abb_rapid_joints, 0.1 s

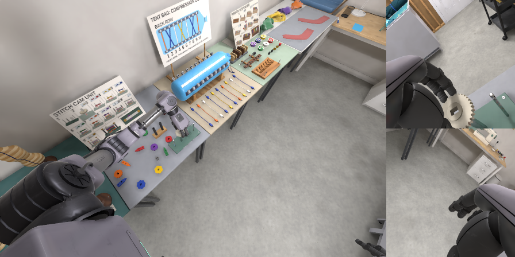R joints -8 59 125 41 -69 32, 455 -425 312, 0 0 -100, 100 0 0, 96, tips 15 -12 123, 26 105 124, 5 106 125, -16 106 122, -40 102 103. L joints 10 33 92 70 -99 -83, 418 366 148, 0 0 -100, 0 100 0, 49, tips 15 -14 125, 23 -78 125, 5 -77 125, -12 -43 56, -28 -40 51. Torso joints 785. Base. Head 45 62. Camera 205 45 899, 33 33 -88, 71 -71 0
T_ROB_R: MoveAbsJ [-7.8,58.5,124.9,40.5,-68.6,31.6], vmax, fine, tool0;
T_ROB_R: g_MoveTo 96.0;
T_ROB_R: Set_thumb [15.0,-12.0,123.1];
T_ROB_R: Set_index [25.9,105.4,124.4];
T_ROB_R: Set_middle [5.0,106.2,125.3];
T_ROB_R: Set_ring [-16.1,106.2,121.7];
T_ROB_R: Set_little [-39.7,102.0,103.2];
T_ROB_L: MoveAbsJ [9.7,32.6,91.7,70.0,-98.7,-82.7], vmax, fine, tool0;
T_ROB_L: g_MoveTo 48.5;
T_ROB_L: Set_thumb [15.1,-14.1,124.6];
T_ROB_L: Set_index [23.3,-78.2,125.2];
T_ROB_L: Set_middle [5.0,-77.0,125.2];
T_ROB_L: Set_ring [-11.8,-42.9,55.8];
T_ROB_L: Set_little [-27.7,-40.1,50.6];
Set_torso [784.8];
Set_base [0.0,0.0,0.0];
Set_head [45.0,62.1];

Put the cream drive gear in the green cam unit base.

T_ROB_L: MoveAbsJ [9.6,32.5,91.5,69.7,-98.5,-82.9], vmax, fine, tool0;
T_ROB_L: g_MoveTo 34.0;
T_ROB_L: Set_thumb [16.0,-25.7,123.3];
T_ROB_L: Set_index [22.4,-72.5,124.6];
T_ROB_L: Set_middle [5.0,-71.2,124.1];
T_ROB_L: Set_ring [-11.7,-42.9,55.7];
T_ROB_L: Set_little [-27.3,-39.3,51.1];
Set_base [0.2,0.0,0.0];
Set_head [45.2,61.9];
